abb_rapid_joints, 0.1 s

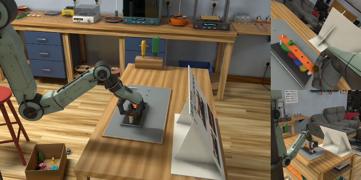R joints 26 3 121 -3 -88 4, 519 -203 69, -1 1 -100, 86 -51 -1, 8, tips 17 37 129, 26 73 130, 8 54 84, -13 50 75. Torso joints 671. Base. Camera -8 -1076 740, 47 75 -47, 85 -52 1
MoveAbsJ [25.8,2.8,121.2,-2.9,-87.8,4.4], vmax, fine, tool0;
g_MoveTo 7.7;
Set_thumb [17.0,37.1,129.1];
Set_index [26.5,73.4,130.2];
Set_middle [8.3,54.3,84.5];
Set_ring [-13.4,49.7,75.2];
Set_torso [670.9];
Set_base [0.0,0.0,0.0];

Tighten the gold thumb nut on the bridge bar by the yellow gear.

MoveAbsJ [25.5,2.9,121.1,-3.2,-87.8,4.7], vmax, fine, tool0;
g_MoveTo 0.0;
Set_thumb [23.0,38.7,127.2];
Set_index [24.4,72.5,128.8];
Set_middle [8.3,54.3,83.7];
Set_ring [-13.3,49.7,75.3];
Set_base [-0.3,0.0,0.0];
